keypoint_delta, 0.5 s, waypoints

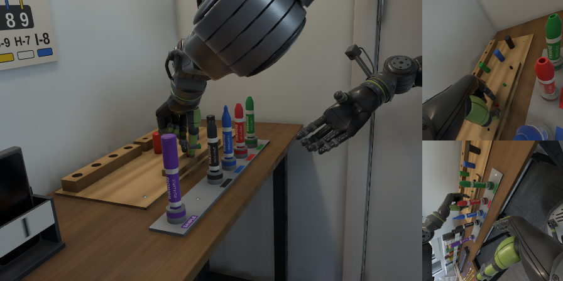R 199 205 743, -67 -8 -74, -49 79 37, 96, tips 15 -12 123, 21 106 124, 4 106 125, -13 107 122, -28 104 102. L -67 266 788, 0 100 -1, 44 0 -90, 10, tips 15 -29 124, 15 -65 126, 7 -44 74, -10 -40 66, -21 -39 60. Camera 1045, -2 30 95, 100 6 0

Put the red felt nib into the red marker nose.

R500500500t500500500 L500504499502500497498501505t500500500i500500500m500500500l500500500
